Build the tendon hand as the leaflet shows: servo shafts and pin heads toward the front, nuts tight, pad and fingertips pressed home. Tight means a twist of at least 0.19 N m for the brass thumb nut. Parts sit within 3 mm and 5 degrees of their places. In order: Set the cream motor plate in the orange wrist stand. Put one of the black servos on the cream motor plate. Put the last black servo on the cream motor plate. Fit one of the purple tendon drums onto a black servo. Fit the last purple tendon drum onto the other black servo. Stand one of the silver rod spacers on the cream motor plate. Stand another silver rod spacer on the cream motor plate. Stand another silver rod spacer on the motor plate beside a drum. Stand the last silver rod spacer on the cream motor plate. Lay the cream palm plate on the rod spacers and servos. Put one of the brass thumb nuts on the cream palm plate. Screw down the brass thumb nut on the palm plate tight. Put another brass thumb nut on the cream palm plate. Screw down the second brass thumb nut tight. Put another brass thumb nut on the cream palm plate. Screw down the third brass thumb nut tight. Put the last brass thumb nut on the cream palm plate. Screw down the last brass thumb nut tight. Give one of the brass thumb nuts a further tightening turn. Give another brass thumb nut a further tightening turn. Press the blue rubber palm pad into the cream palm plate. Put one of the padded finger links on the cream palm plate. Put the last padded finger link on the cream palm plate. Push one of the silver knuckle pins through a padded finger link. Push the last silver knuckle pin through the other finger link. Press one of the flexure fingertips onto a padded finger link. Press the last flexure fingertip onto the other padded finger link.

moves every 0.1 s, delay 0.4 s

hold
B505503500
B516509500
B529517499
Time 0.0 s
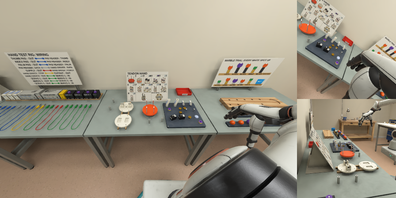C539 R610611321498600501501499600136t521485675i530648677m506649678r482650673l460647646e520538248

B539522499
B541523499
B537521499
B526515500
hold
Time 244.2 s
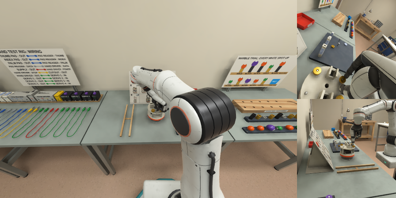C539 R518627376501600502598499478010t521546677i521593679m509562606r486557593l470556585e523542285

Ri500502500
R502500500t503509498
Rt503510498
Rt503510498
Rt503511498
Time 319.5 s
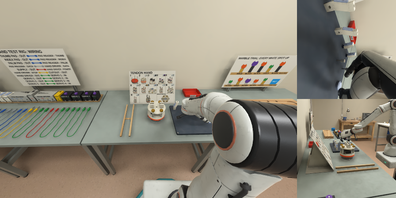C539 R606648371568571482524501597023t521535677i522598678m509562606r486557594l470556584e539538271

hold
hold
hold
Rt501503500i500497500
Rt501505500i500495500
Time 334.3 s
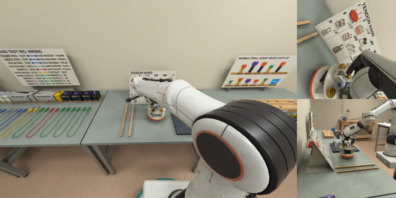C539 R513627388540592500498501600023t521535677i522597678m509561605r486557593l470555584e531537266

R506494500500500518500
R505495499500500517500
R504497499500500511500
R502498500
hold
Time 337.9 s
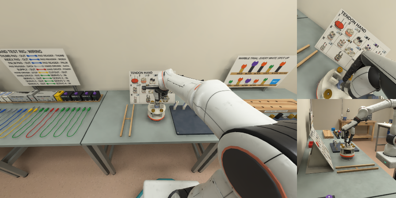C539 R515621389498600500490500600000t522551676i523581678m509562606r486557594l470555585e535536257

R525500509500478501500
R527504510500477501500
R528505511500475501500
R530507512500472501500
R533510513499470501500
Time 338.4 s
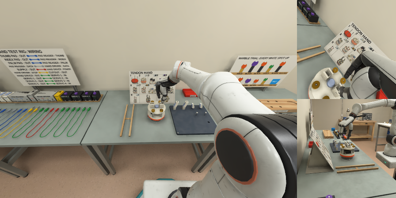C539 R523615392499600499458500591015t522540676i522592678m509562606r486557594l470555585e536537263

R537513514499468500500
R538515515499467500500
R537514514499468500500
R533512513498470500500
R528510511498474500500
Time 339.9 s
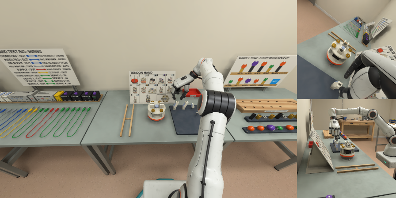C539 R559627408499600498400499499016t522540676i521593678m509562606r486557594l470555585e556564315

hold
R500500499
hold
R500499499
Rt500503500i500497500
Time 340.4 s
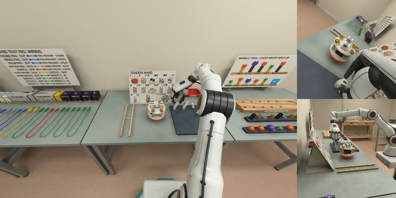C539 R559636407500600497400500498016t522540676i521593678m509562606r486557594l470555585e556564315

Rt500505500i501495500
hold
Rt499504500i500495500
Rt500504500i500495500
Ri500495500
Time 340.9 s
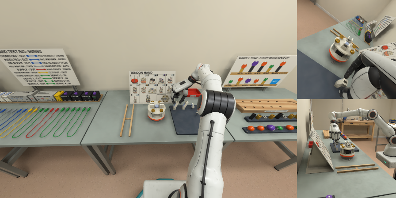C539 R559636407500600498400500498012t522543676i522590678m509562606r486557594l470555585e556564315

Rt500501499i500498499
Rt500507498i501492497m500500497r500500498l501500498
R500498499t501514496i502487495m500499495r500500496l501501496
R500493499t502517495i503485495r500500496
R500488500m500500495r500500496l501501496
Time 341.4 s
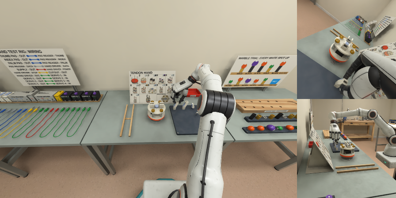C539 R559636407500600498400500498006t521546677i522586679m509562606r486557594l470555585e557564315

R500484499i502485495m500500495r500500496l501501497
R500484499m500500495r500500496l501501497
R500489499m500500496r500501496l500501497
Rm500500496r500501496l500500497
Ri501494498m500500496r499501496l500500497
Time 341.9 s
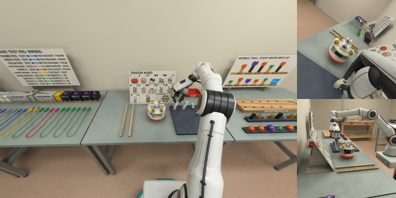C539 R559633407499600498400499498003t521548676i523584677m509561600r486557589l470557580e556564315

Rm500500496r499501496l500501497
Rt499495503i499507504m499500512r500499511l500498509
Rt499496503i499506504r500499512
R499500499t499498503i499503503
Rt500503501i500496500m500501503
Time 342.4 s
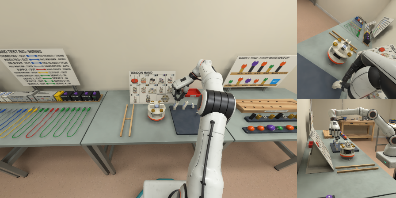C539 R559629407500600498400500498000t523557673i524574675m510561592r486558582l470558574e556564315

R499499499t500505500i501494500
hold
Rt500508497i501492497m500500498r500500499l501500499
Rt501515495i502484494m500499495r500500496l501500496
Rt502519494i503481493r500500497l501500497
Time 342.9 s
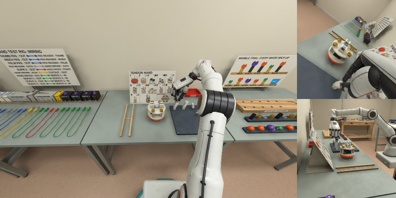C539 R558629407500600498400500498000t522556677i523576679m509562605r486557594l470556584e556564315

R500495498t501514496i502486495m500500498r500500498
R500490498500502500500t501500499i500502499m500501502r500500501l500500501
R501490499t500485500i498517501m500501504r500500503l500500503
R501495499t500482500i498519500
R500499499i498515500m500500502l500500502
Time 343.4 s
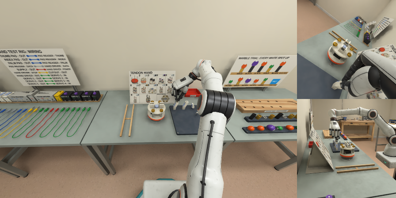C539 R558629407500600498400500498000t521558676i523574678m509561601r486557590l470556581e556563315

Rm500500501
hold
hold
R500506499
R500518500501500500500
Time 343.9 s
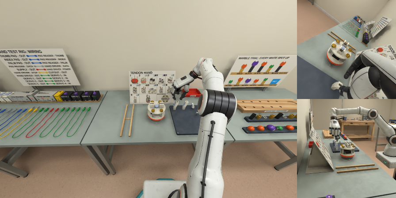C539 R559626407500600498400500500014t521541676i522592678m509562605r486557593l470555584e556563314

R500524501
R500521500
R500514500
hold
hold
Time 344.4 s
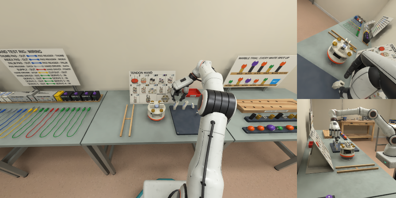C539 R559633408500600498400500500016t521540676i521592678m509562606r486557593l470555584e556563315

Ri500499500
Rt500505500i500495500
hold
Ri500495500
Rt500504500i501495500
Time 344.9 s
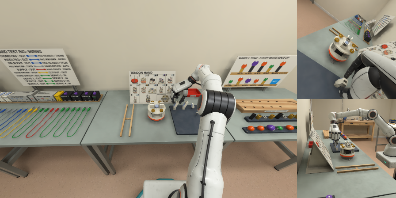C539 R559637408500600498400500500016t521540676i521592678m509562606r486557593l470555584e556564315

Ri500499500
Rt500503499i501496499m500500499
Rt501509497i502489496m500500496r500500497l500501497
Rt501515495i502483494m500499495r500500496l501501496
Rt501516495i502483494m500500495r500500496
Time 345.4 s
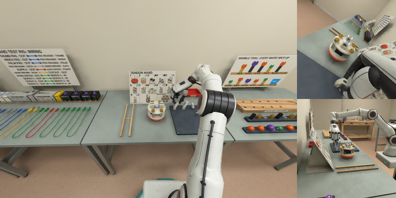C539 R559637408500600498400500500008t521545677i522587679m509562605r486557593l470555584e556564315

Rm500500495r500500496l501501496
R500496499i502488497m500500496r500500496
R500491498t502515496m500500496r500501496l500501497
R500484498t502516495i502488496m500500496r500501496l500501497
R500481499
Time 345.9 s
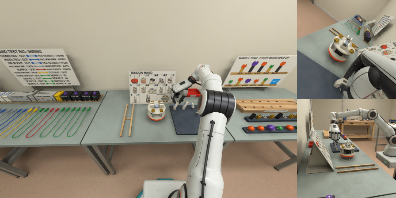C539 R559636408499600498400499500004t521547676i523582676m509562600r486557589l470557580e556564315

R500486500t502516495i502486495m500500496r499501496l500501497
R499494499
Rm500501496r499501497l500501497
R500499499
Rm500501498r500502498
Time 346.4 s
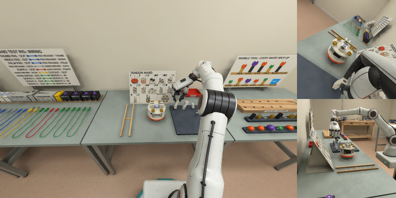C539 R559630408500600499400500500004t521548676i523583677m509563594r486558583l470558575e556563314

hold
R499494498500506500500
R497485497500516500500
R494476496501525500500
R491473495502530500500
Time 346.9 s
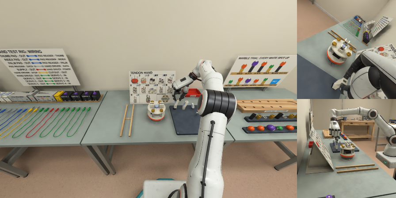C539 R558629408500600498400500500005t521548676i522583677m509564590r486560580l469559572e556563314

R487473494503533500500
R483475493503534500500
R480477492503534500500
R479480491503534500500
R479483491503532500500
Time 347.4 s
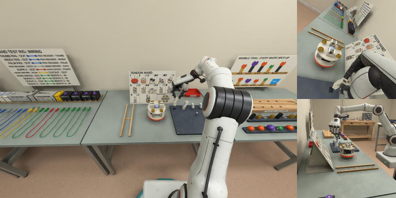C539 R555619406499600499411500545005t521548676i522583677m509564590r486560579l469559572e550549298

R480485491503528499500
R481487492502526499500
R482489492502524499500
R482490493502523499500
R483490493502522499500
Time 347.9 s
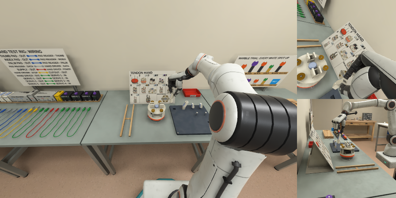C539 R545610402499600501448498585005t521548676i522583677m509564590r486560579l469559572e541540278

R483490494502522499500
R482490494501522499500
R482489493501522500500
R481489492501524500500
R480488492501527499500
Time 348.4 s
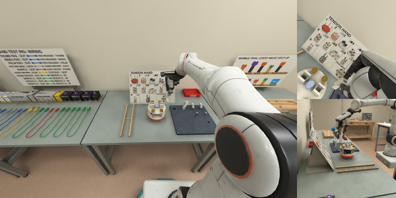C539 R535605398501600504490496599005t521548676i522583677m509564590r486560579l469559572e536537263

R478486492501529499500t503516495r500501500
R477485492501532499500
R476485491500534499500
R475486492499534499500
R474488491499533499500
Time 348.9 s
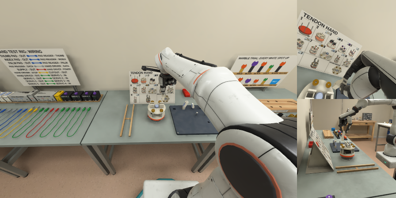C539 R524600395502600506537494593005t522548676i522583677m509564590r486560579l469559572e535537259

R473492490499532500500
R474498490499532500500
R477507491499532500500
R483515494498529500500
R492518496498524500500
